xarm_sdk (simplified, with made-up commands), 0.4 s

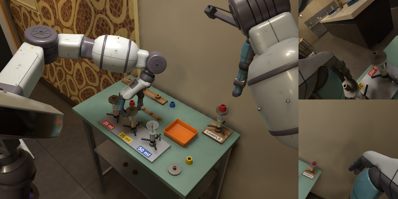R 678 -143 545, 0 0 -100, 100 0 0, 119, tips 21 -13 152, 30 130 154, 6 130 155. L 628 340 153, 0 -1 -100, 98 -21 0, 46, tips 22 -24 153, 34 -91 155, 9 -90 154. Base. Camera 120 -386 934, 50 59 -63, 75 -66 -2
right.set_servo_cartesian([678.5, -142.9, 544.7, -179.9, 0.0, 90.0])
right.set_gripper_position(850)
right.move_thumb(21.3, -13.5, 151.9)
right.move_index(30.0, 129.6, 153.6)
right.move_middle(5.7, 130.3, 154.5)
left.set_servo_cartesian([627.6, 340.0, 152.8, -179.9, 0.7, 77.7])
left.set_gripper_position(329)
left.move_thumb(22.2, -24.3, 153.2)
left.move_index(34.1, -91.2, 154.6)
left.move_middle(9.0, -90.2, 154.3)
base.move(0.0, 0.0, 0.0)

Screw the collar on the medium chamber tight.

right.set_servo_cartesian([678.3, -143.0, 544.5, -179.9, 0.0, 90.0])
right.move_thumb(21.3, -13.4, 152.0)
left.set_servo_cartesian([627.3, 340.1, 153.8, -179.7, 0.2, 67.9])
left.set_gripper_position(350)
left.move_thumb(21.7, -22.9, 153.3)
left.move_index(34.1, -93.3, 154.7)
left.move_middle(8.8, -92.2, 154.4)
base.move(0.0, -0.1, 0.0)
